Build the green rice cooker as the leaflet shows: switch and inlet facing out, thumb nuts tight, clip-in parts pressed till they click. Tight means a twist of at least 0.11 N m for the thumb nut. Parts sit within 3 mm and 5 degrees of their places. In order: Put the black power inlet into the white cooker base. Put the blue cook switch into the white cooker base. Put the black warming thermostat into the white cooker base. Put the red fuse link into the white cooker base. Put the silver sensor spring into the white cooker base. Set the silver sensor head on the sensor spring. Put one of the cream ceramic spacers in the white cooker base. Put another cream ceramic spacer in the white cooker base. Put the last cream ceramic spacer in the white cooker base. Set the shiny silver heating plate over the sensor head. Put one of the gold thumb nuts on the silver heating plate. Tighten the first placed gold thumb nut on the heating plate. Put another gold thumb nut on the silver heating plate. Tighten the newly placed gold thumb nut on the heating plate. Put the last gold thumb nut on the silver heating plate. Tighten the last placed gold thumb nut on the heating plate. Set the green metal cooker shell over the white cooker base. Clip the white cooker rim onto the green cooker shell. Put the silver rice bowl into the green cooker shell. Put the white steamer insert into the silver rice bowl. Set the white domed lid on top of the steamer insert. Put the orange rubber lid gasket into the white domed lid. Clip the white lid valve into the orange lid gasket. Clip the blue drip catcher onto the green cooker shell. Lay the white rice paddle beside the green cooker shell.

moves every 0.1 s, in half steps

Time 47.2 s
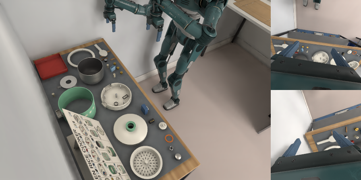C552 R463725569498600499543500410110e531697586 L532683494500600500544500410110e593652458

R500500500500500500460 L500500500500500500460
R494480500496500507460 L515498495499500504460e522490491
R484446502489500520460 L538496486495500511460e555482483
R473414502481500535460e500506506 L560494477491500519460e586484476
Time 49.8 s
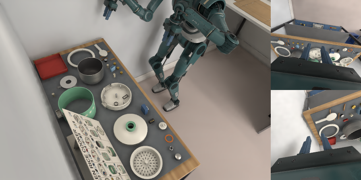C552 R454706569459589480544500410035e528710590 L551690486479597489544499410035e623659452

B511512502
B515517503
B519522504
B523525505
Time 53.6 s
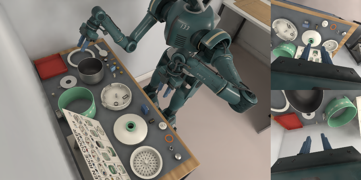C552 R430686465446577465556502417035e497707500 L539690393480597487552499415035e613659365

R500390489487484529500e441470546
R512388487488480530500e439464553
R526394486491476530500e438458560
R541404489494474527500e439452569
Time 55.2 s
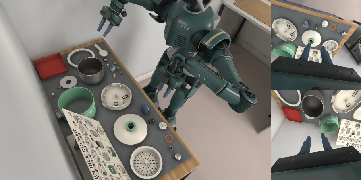C552 R460672478448579467575523438035e471657562 L539690393480597487552499415035e613660365

R520562581512528467500e526466571
R522560578509528467500e529476566
R524552571506528467500e529484560
R528546564503528470500e529488551
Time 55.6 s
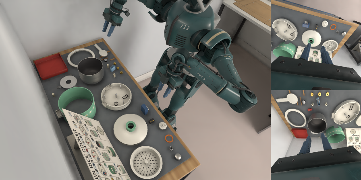C552 R465684494463591481565510424035e477651576 L539690393480597487552499414035e613660365

R526538554503526473500e525488543
R527532544502522477500e521498536
R522524535501518482500e518500528
R518518525501512484500e513500521
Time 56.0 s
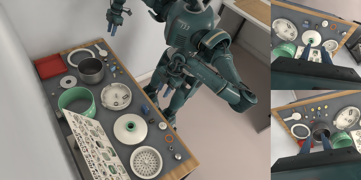C552 R470690503475596486553502415035e482650584 L539690393480597487552499414035e613659365

R510510515501508490500e509496511
R504506507e503502506
R501502501e500502500
hold
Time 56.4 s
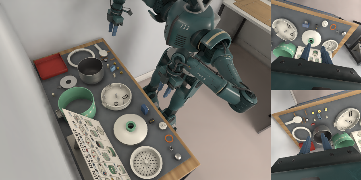C552 R471691504477597487551500414035e483650585 L539690393480597487552499415035e613659365

hold
R493522504504484498500 L499526499504500493503
R486544509510466498500 L496554499509500484500
R483564512513452498500 L493584499513500477495
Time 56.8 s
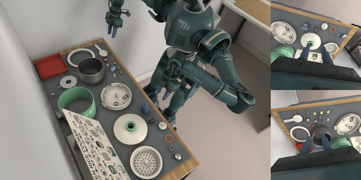C552 R469697505480597488564504423035e483652586 L538697393487599491552499414038e611661365

R481572512514444500500 L490600499516500474500
R481578515514438500500 L493612499519500471500
R479580516514436497500 L493616499522502468500
R478582515514436497500 L492618500520502467500e448542506
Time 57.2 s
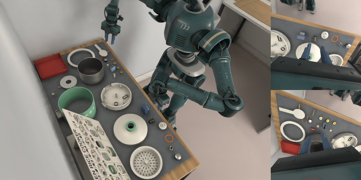C552 R465713509487599491591508459035e484657587 L537721392509599505551500414033e604669366

R478582515514436497500 L492618500520500467500e445542509
R478580515511434497500 L493612499517500470500e448542512
R478578515510434495500 L496604499515500475500
R478578515508434494500e491512489 L496586502511500483500
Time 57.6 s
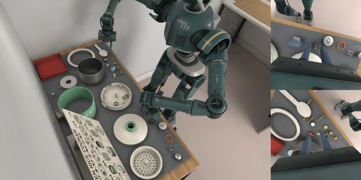C552 R461730512494600494600506505035e483661586 L535744392530594517551499414033e593678368

R479578516508436494500e490510485 L496566502505500491500
R481576515507440496500 L497538500503500497500
R485574513505448494500
R488570510504462496500
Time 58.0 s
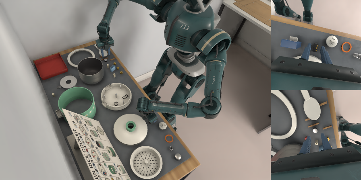C552 R457746515501600498590500544035e480664582 L535751392533593519551500414033e589683370

R492560506501476499500
R494536503500488500500
R499512501
hold
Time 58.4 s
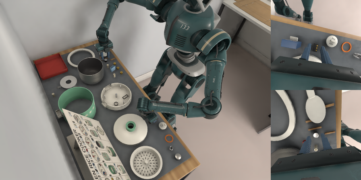C552 R456753515501600498586500551035e479667580 L535751392532593519551500414033e590683370

R500500500
L501502499
L500512497
L497522497
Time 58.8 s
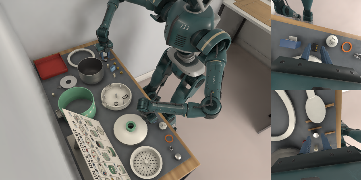C552 R456753515501600498586500551035e479667580 L535753392532593519551500414033e590683370

L499530499
L500532500
L500522500
hold
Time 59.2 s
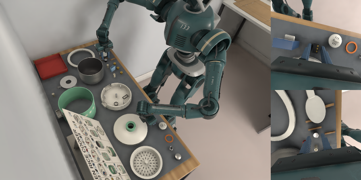C552 R456753515501600498586500551035e479667580 L534758392532593519551500414033e589685371

hold
hold
L500500500500500500468
hold
hold
